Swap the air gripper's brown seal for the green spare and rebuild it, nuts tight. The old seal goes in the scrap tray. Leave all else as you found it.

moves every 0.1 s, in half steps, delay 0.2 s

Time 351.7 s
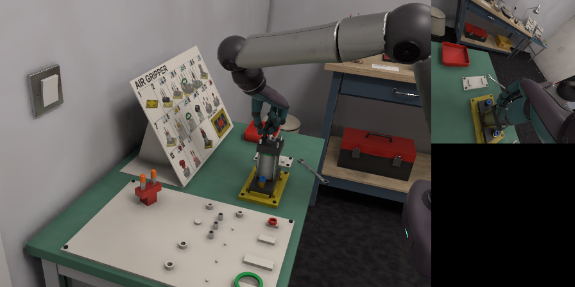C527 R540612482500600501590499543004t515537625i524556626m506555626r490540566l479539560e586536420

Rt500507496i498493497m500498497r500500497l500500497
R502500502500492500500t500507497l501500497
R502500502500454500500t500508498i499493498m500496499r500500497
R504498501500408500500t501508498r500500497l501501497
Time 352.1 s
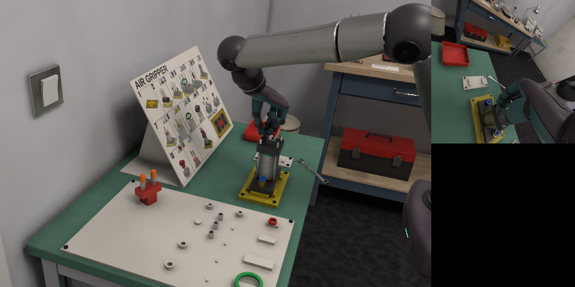C527 R540613482500600500590499543002t515538624i524555626m506554625r490540565l479539558e586536420

R504498501500372500500t501509498i499493498
R504498501500356500500t501508498i498495498r500500497
R502498500500352500500t502510497i498495498m499496498r500500497l500500498
R502498500500356500500t502511496l500500498
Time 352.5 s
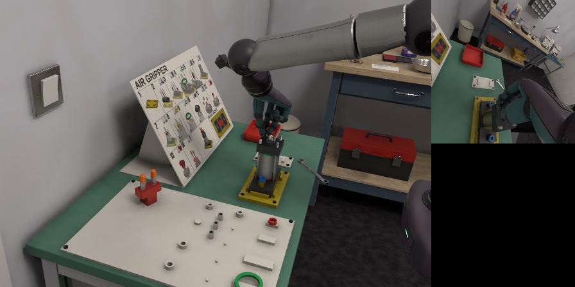C527 R540612482500600500560500580001t515538624i524553626m507554625r490540561l479540555e599527417

R502500498500368500500t502513496i499494498m499496498r500501497l500500498
R502498498500384500500m500496498l500501498
R502498498502402502500
R502498500502416502500r500501499
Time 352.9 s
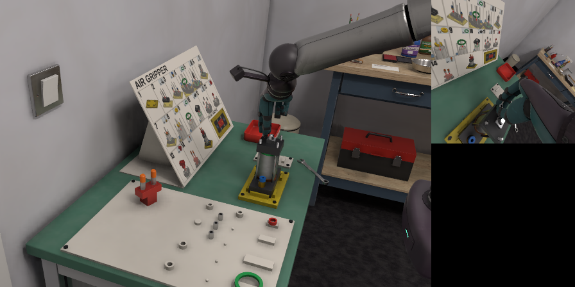C527 R540613482501600499487501599000t515538624i524553626m506553625r490541558l479540552e618518423

R502498500502428502500t502510497l500501499
R502498500500434502500t502508497i498495498m500498499r499501499
R502500500500440502500r499501499l500501500
R502500500500442500500
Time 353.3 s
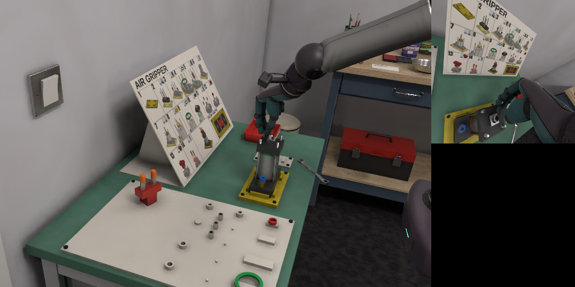C527 R540612482501600500444500583000t515538624i524553626m506553625r490542557l478541551e627516428

R502500500500442500500m500497499
R502498502500442500500
R502498502500442500500
R502498502500442502500
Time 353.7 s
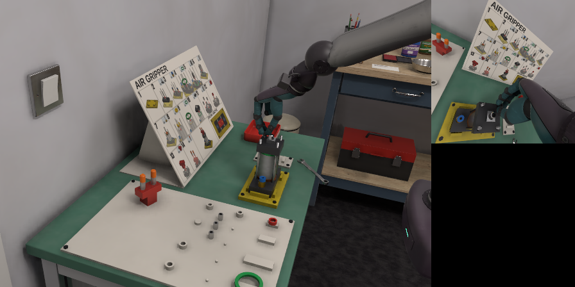C527 R540613482501600500420501561000t515538624i524554626m506554625r490542556l478542551e630516431

R500498500500442502500
R500498500500442502500
R500498500502442502500
R500498500500440502500
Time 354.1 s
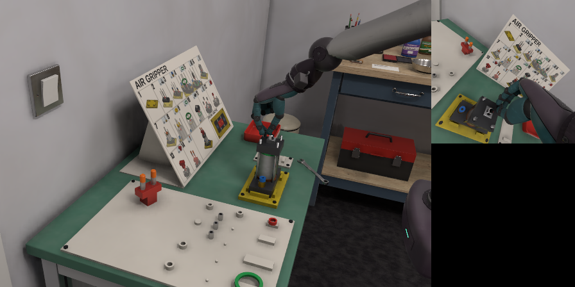C527 R540612483501600500406501533000t515538624i524554626m506553625r490542556l478542551e630516435

R500498500500436502500
R500498500500432502500
R500500500500420502500
R500500500500416502500t501506498i499496498m500498499
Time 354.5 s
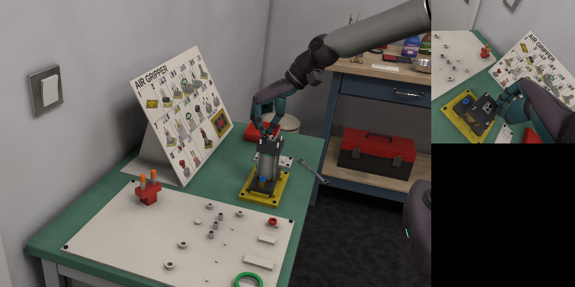C527 R540612483501600500400501501000t515538624i524554626m506553625r490542556l478542551e627517440

R500498500500434502500t500502500i500499500m500499500
R502498500500460500500t500499500i500502500m500501500
Rt500498500i500504500m500504500
R502500500500494500500t500496499i500505500m500506500
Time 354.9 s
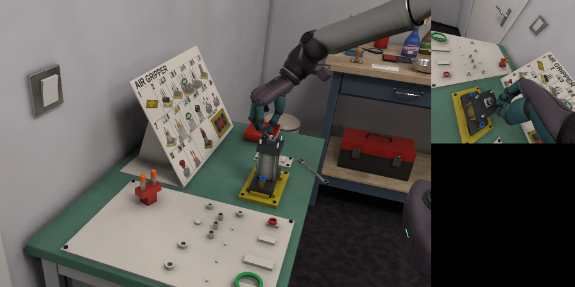C527 R540612483500600500408500461002t515536625i524554626m506552625r490542556l478542551e622519446

Rt500495500i500508500m500509500r500499502l501498502
Ri500505500m500508500r500498506l501497503
Rt500499500m500504500r500500505l501498506
Rt500501500r500499503l500499505
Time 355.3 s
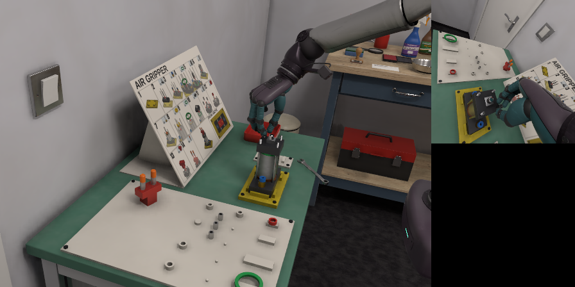C527 R540612483500600500410500457013t515532624i524560626m506560625r490542557l478541552e621519447

Rm500499500r500500502
Rr500500502l500500502
Rr500500502l500500502
Rr500500502
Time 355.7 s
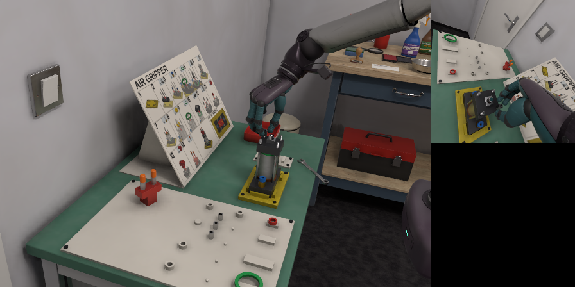C527 R540613483500600500410500457015t515532624i524562625m506562625r490541563l478539558e621519447

Rr500500502
Rr500500502l501500501
R502496500500502500500
R502488498500518500500r500499501
R502478498500538500500
R504474497500566500500
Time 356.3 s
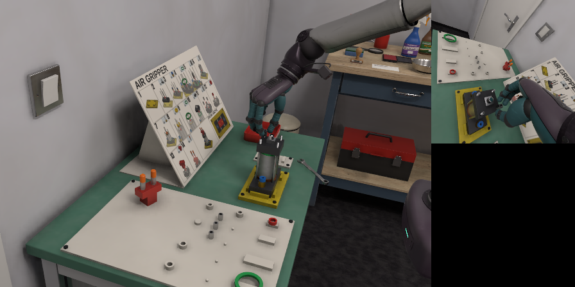C527 R540612483500600500409500459015t515532624i524562625m506562625r490541566l479539560e622519446

R504474499500590502500
R502480498500598502500
R502486498500594502500
R500492498500586502500e528494457
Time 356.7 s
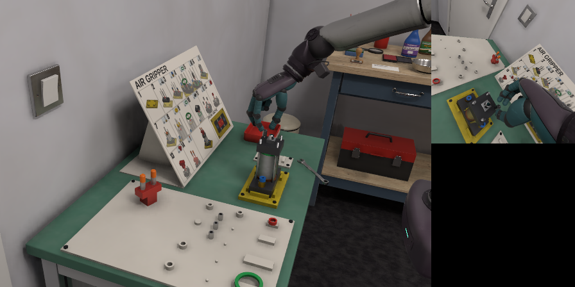C527 R540609483501600500400501500015t515532624i524562625m506562625r490540566l479539560e629516438

R500494500502580502500e517496462
R498496498502574502500
R498496498502572502500
R500498500502570502500
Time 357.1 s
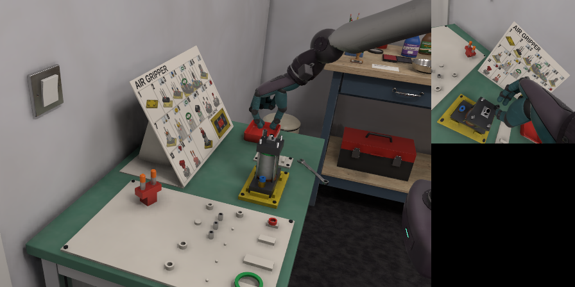C527 R540608482501600499410501544015t515532624i524562625m506562625r490540566l479539560e633515432

R500498502502574500500
R500498502502582500500
R500496502502592500500
R500496502502606500500
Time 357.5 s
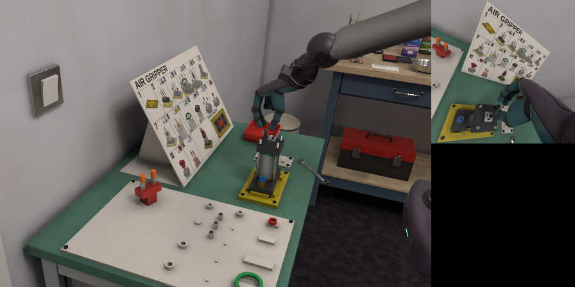C527 R540608482501600499434501575015t515532624i524562625m506562625r490540566l479539560e631515429

R499496504502624500500e407522454
R500498502502638500500
R500498500502646500500
R500504498502650498500
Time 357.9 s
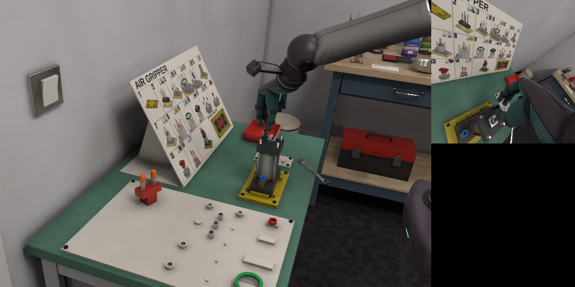C527 R540608483500600499492501600015t515532624i524562625m506562625r490540566l479539560e619518423

R500512498500652498500
R500522498500640498500
R500528498498622498500
R502526498498588498500
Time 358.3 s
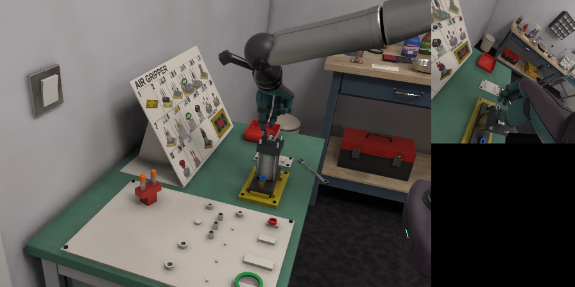C527 R540609483499600501567500575015t515532624i524562625m506562625r490540566l479539560e596528418

R502516498496554499500
hold
R504502501498510500500
hold
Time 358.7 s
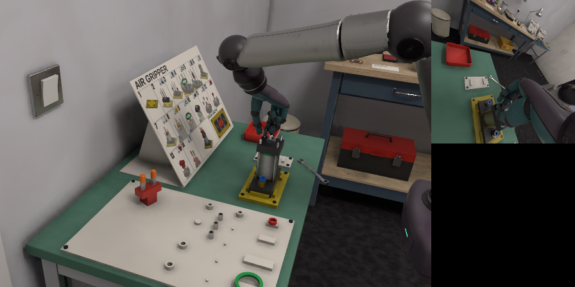C527 R539612482500600500590500544015t515532624i524562625m506562625r490540566l479539560e586535420

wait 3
R502500502
hold
hold
R504500502
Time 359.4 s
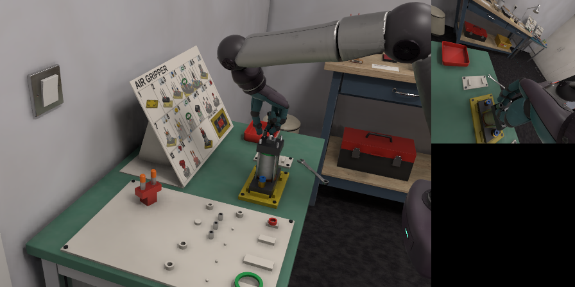C527 R540612482500600500590500543015t515532624i524562625m506562625r490540566l479539560e586536420

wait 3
Rt500505500i500495500m500496500
hold
Ri500494500m500496500
Rt500505500i500494500m500496500
Rt500499500i500494500m500496500
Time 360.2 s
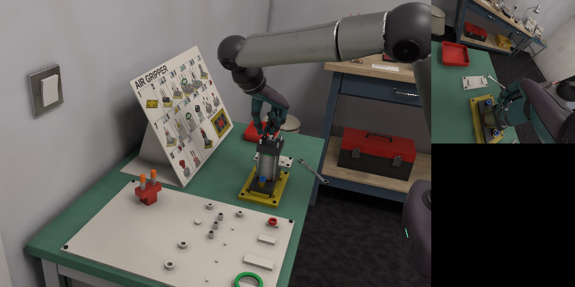C527 R540612482500600500590500543007t515536624i524558626m506558625r490540566l479539560e586536420

Rt500499500i499497500m500495500
Rt500503499i499497499m500500499
Rt500509498i499496498m500499499r500500499l500500499
Rt501513496i499494498m500498498r500500497l500500497
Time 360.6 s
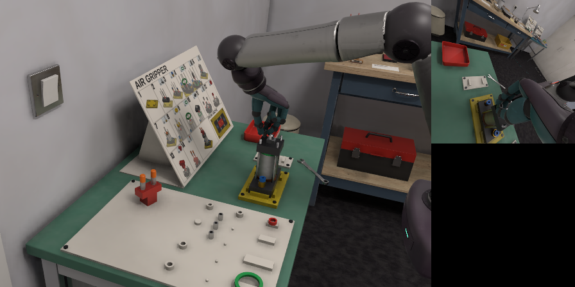C527 R540612483500600500590500543004t515535625i524554626m506555625r490540566l479539560e586536420

Rt501514495i498493497m500496498l501500497
R502498500500490500500t501512496r500500497
R504498501500450502500m500496498r500500497l501501497
R504498501500404502500
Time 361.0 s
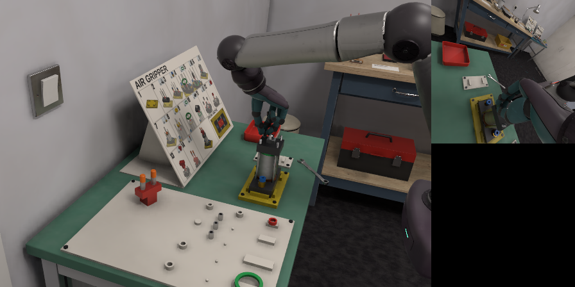C527 R539612482500600500590500544000t515539624i524553626m506555624r490540563l479539557e586536420

R504498501500372502500t502511497r500500497
R504498501500356500500t502510497m500497499r500501497l500500498
R504498501502354500500t503512496m500496499l500500498
R504498501502356500500r500501497l500500498
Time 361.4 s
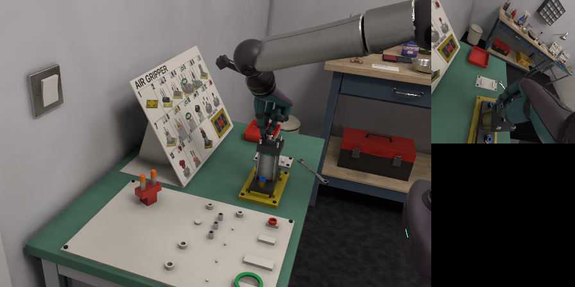C527 R540612482500600499551501586001t514538624i524553625m506555624r490540560l479540554e600526418

R502498500502370500500l500501498
R502498500502384502500r500501498
R502498500502402502500
R502498500502418502500
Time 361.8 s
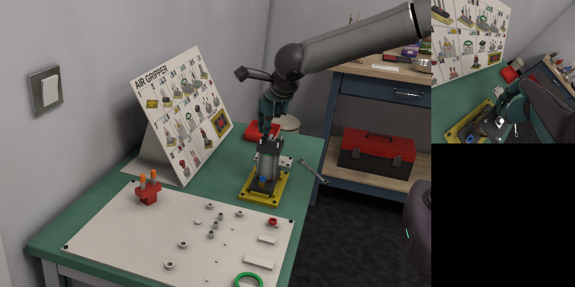C527 R540612482500600499479501598000t515538624i524553625m507554625r490541557l479541552e619518424

R502498500502430502500r499501499l500501499
R502498502502436502500t502510497i499495499m499498499
R502498502500440502500t502509497i499496499r500501499l500501500
R502498502500442500500r500501500
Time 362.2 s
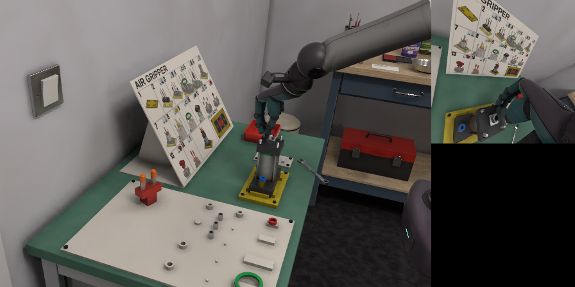C527 R540612482500600500441500580000t515538624i524553626m506554625r490542556l478542551e627516428

R502500502500444500500
R502500502502444500500m500499499
R502500502502444502500
R502498502502442502500
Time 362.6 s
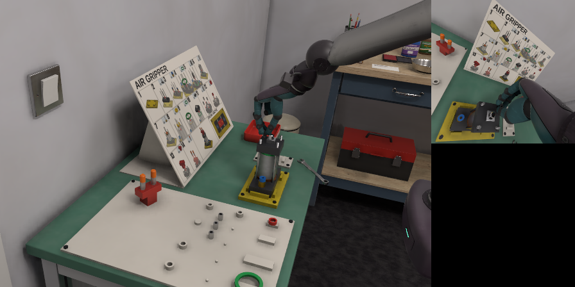C527 R540612482500600499419501558000t515538624i524553626m506554625r490543556l478542551e630515431

R502498502500442502500t502510497i498494498m500498499
R500498502500442502500t502511497m500497499
R500498502500442502500t501511496i498493497
R500498502500442502500
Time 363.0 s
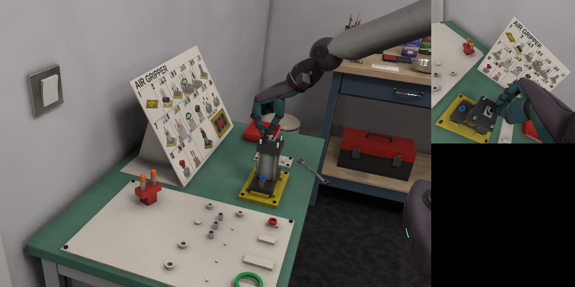C527 R540612483500600500405500531000t515539624i524554626m506554624r490543556l478542551e630516435

R500498502500438502500
R500498502500434502500
R500498502500424502500
R500498502500412500500
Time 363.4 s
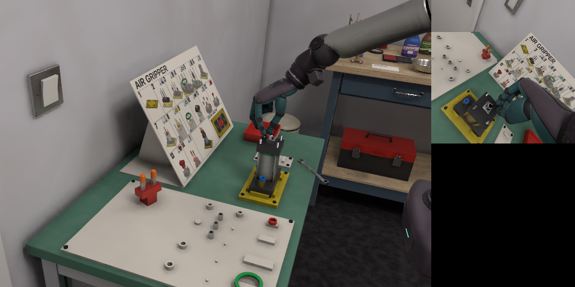C527 R540612483500600500400500498000t515538624i524553626m506554624r490543556l478542551e627516440

R500498502500394500500
R500500502500378500500
R500500502500362500500
R500500500500354500500
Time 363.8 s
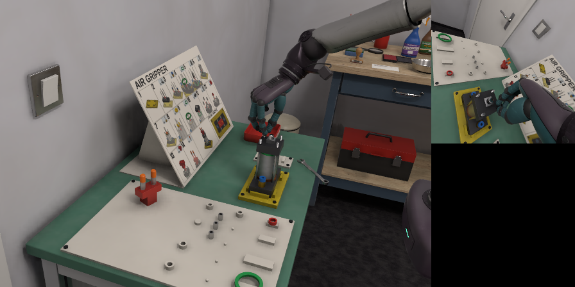C527 R540612483500600501415500447000t514539624i524553625m506554625r490543556l478542551e620520449

R502500500498350500500
R502500500498348498500
R502500500498348498500e412564545
R500498500500358498500
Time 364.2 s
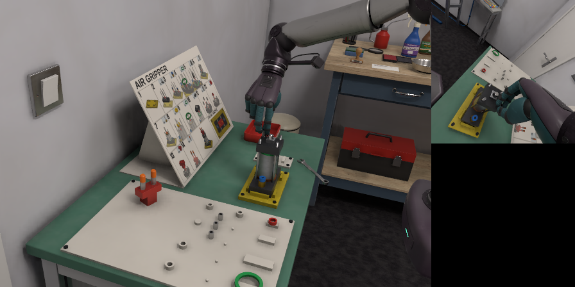C527 R540612483499600500479500402000t514539624i524553625m506554625r490543556l478542551e608528462

R500496498500398498500
R500494498
R502494498
hold
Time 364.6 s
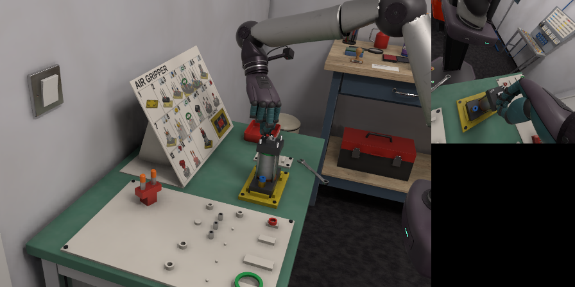C527 R539612483498600499540500408000t514539624i524553626m506554625r490543556l478542551e598535465

hold
hold
hold
hold
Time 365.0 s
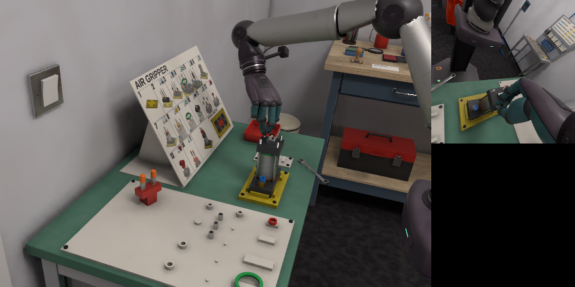C527 R539612483499600500543500410000t514539624i524553626m506555625r490543556l478542551e598535465

hold
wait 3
R502498498
hold
hold
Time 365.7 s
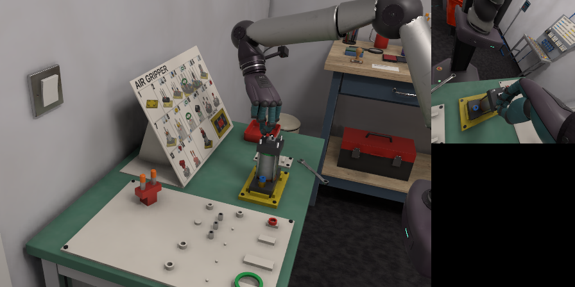C527 R540612483499600500543500410000t514539624i524553626m506555625r490543556l478542551e597535465

R502488498
R502476498
R502464498
R502462500m500496498
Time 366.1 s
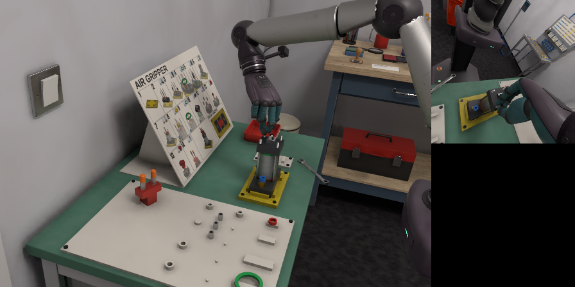C527 R540611483500600500543500410000t514539624i524553626m506555625r490543556l478542551e598535465

R502470500t502507498i499495498m500497498
hold
hold
Rm500498499
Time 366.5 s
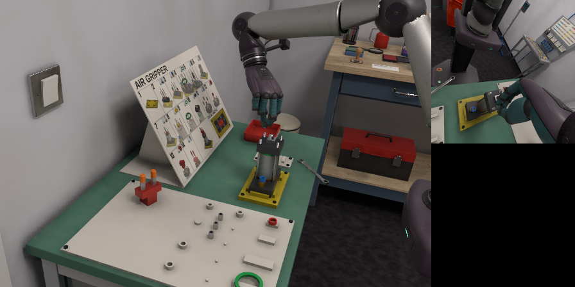C527 R540606483499600500543500410000t514539624i524553625m506555624r490543556l478542551e599534464

hold
hold
hold
R492498483
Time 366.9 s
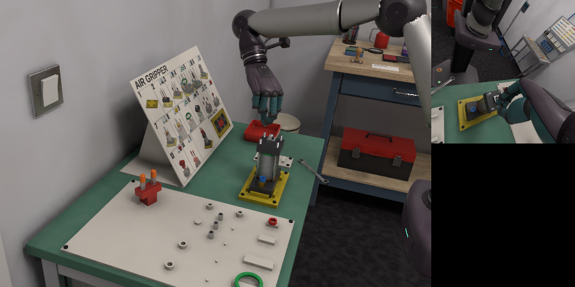C527 R540605483499600500543500410000t514539624i524553625m506555624r490543556l478542551e599534464

R483498461
R467500431
R453502409500498500500
R447516398500492498500
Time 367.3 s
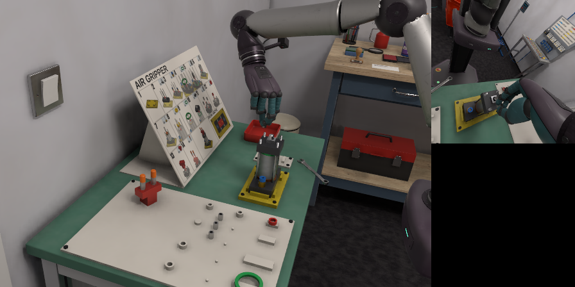C527 R537605478500600500543500410000t514539624i524553625m506555624r490543556l478542551e598534463

R445532398500484498500
R449552409500474500500
R454566421500464502500
R458580432500456502500
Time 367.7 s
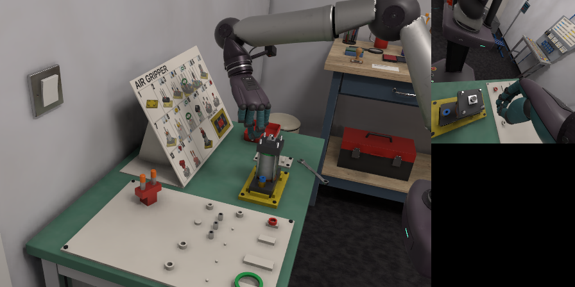C527 R528609462501600500549500413000t514539624i524553625m506555624r490543556l478542551e592536459

R459588440500452500500
R461594443500452500500e427564472
R462594447500452500500
R469594456500460502500
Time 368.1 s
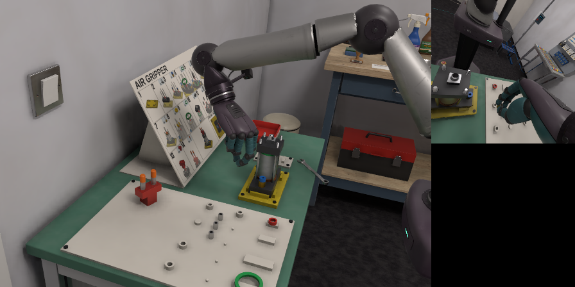C527 R521623452501600500569500428000t514539624i524553625m506555624r490543556l478542551e581545456

R478590467500470502500
R488584480500482502500
R495572489500490500500
R499554496
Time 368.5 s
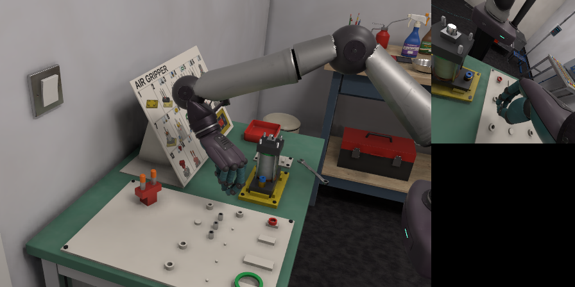C527 R516638446500600500581500442000t514539624i524553625m506555624r490543556l478542551e573553453

R502538498
R502522502
Rt503508498
hold
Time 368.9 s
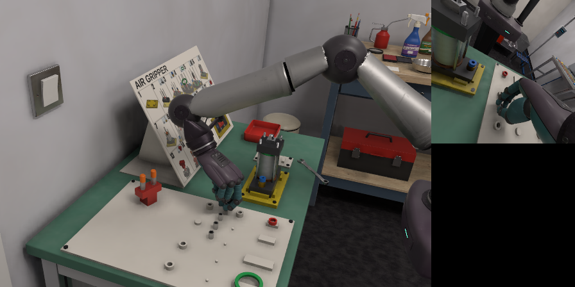C527 R516645446501600500583500444000t514539624i524553625m506555624r490543556l478542551e570557453

hold
hold
hold
hold
